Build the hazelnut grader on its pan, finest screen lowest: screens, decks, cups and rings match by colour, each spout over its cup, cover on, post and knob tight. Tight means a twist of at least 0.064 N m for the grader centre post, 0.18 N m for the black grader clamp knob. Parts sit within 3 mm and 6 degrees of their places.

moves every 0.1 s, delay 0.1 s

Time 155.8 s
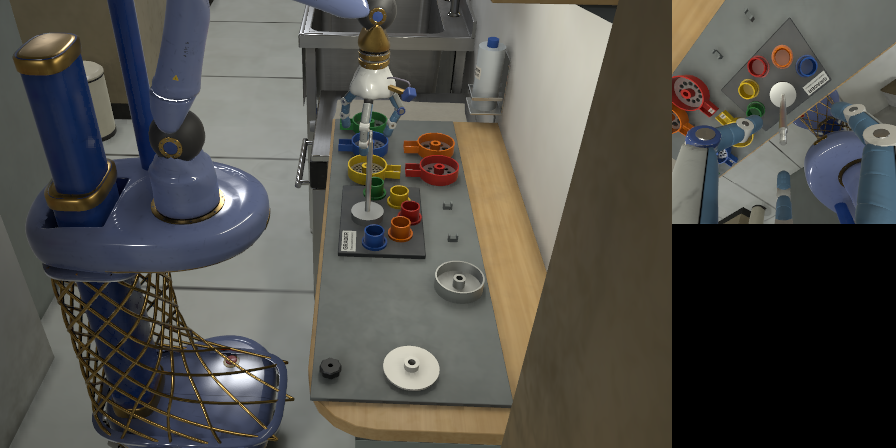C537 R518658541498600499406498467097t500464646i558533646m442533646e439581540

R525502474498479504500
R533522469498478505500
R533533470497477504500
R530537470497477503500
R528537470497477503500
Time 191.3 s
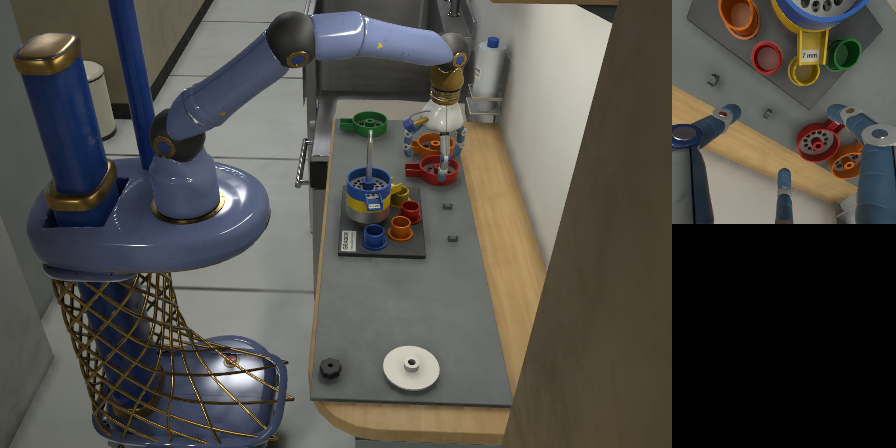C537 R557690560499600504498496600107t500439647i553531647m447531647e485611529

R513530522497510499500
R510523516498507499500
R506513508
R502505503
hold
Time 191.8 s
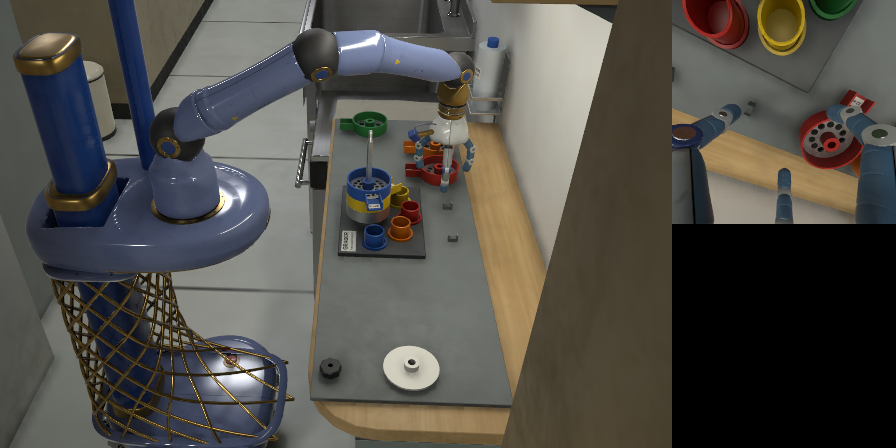C537 R563702568500600500512500599107t500439647i553531647m447531647e491618536

hold
B500501500
B500507500
B500519500
B500531500
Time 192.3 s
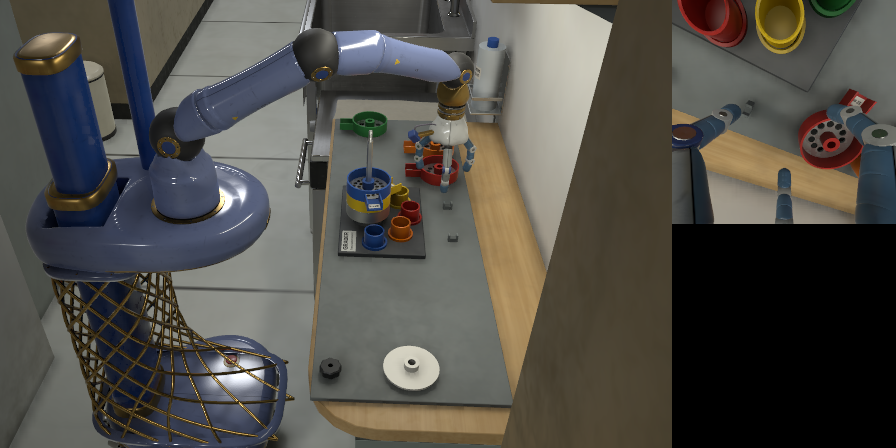C537 R563702569500600501512499599107t500439647i553531647m447531647e491618539

B500538500
B500538500
B500532500
B500520500
hold
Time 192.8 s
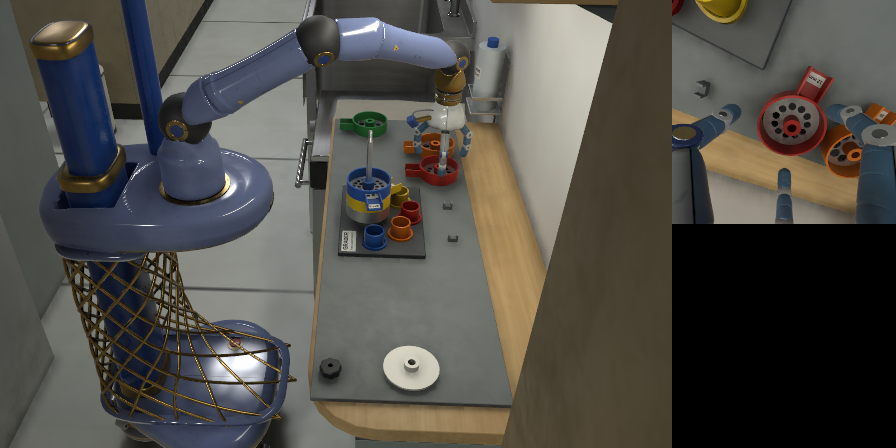C537 R563702588500600500512500599107t500439647i553531647m447531647e491618556

hold
hold
hold
R500505500
R499509500
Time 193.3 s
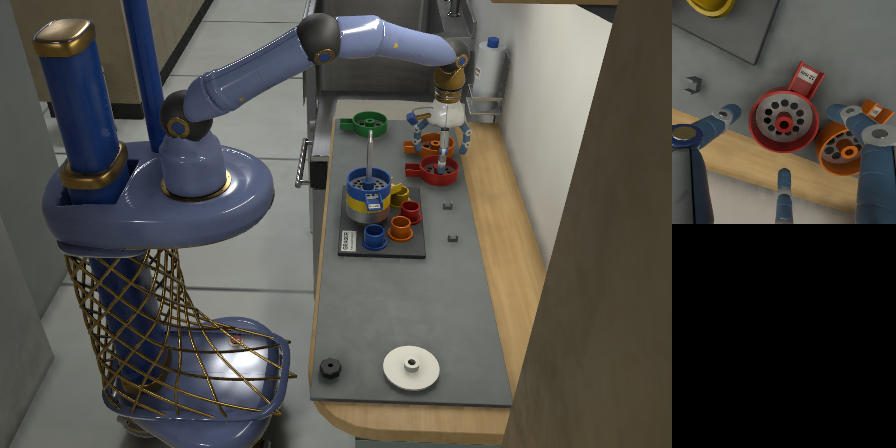C537 R563702588500600500512500599107t500439647i553531647m447531647e491618556

R499507500
hold
R500500500
hold
R500501500t500503500i498498500m502498500
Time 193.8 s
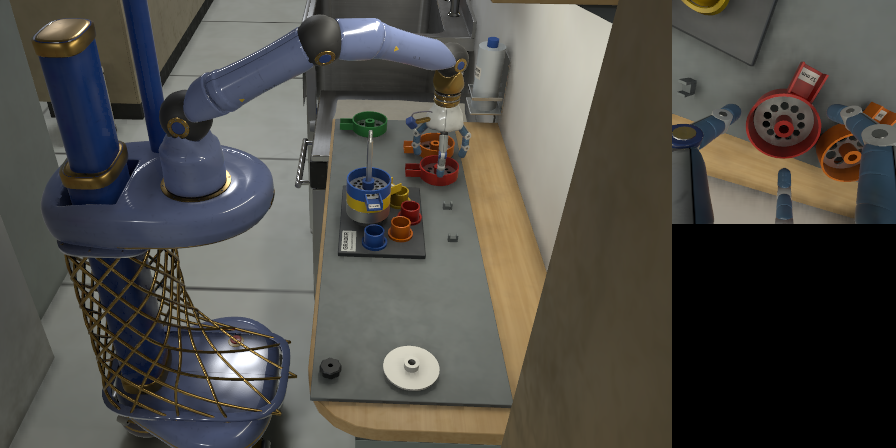C537 R563705588500600500512500599107t500439647i553531647m447531647e492619556

R500504500t500505500i496497500m504497500
R500509499t500505500i496497500m504497500
R500510500i495498500m505497500
R500508500t500502500i495498500m505497500
R500505500i495498500m505497500
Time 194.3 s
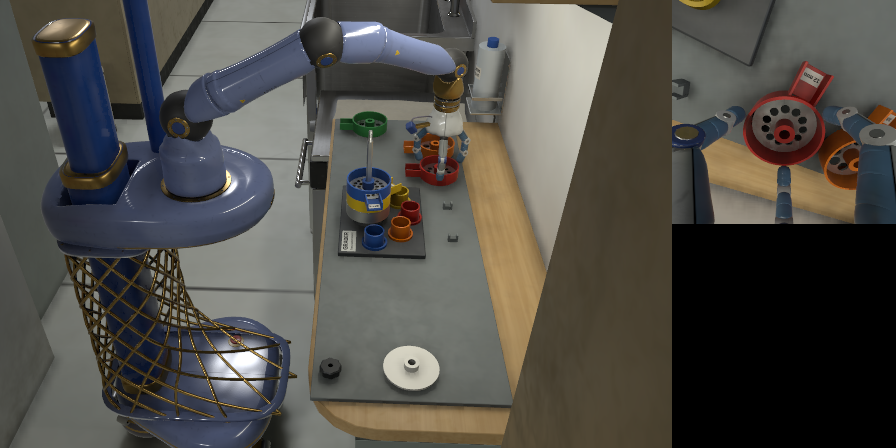C537 R563708588500600500512500599095t500444647i548528647m452528646e493620556

Rt500502500i496497500m505497500
Rt500503500i500499500m500500501
Rt500504500
Rt500501500i497498500m503498500
Rt500504500i491495500m510495499
Rt500507500i486493499m514492498
Rt500508500i486493499m514492499
Rm513493499
hold
